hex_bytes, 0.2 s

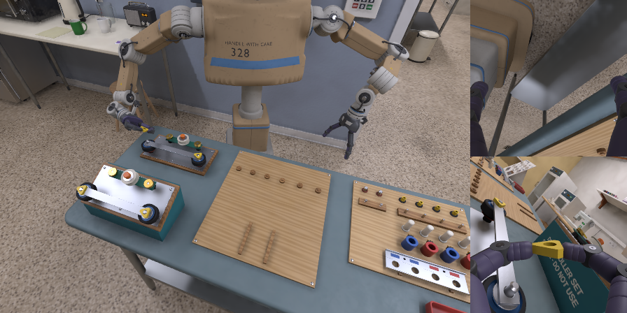R -350 640 771, 72 -8 -69, -57 -64 -51, 23, tips 0 -22 130, 0 18 131. L 432 737 801, -24 97 -9, 37 0 -93, 126, tips 0 75 146, 0 -74 147. Base. Camera 1653, 0 71 70, 100 0 0

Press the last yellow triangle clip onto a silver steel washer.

7E27E87FE7A681D9ACEF4800800800800800800800800800800800800000800800800800800800800800800
